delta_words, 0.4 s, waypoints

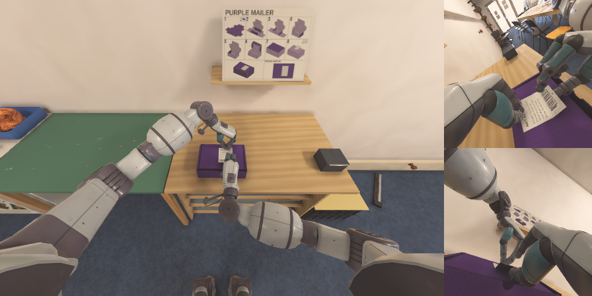R 27 624 449, -2 47 88, 20 -86 46, 15, tips 22 30 153, 24 77 155, 9 54 90. L 22 639 548, -1 100 -1, -100 -1 -3, 0, tips 22 -51 153, 30 -64 154, 6 -62 153. Base. Head 0 50. Camera 1542, 0 77 64, 100 0 0

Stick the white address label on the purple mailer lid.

R right 48 up 33 near 45 tipnear 2 ccw 4 tipright 3 close 6t499507499i500500500m500500503 L left 2 down 6 away 2 tipaway 0t501491497i499508497m500501499 B500500500
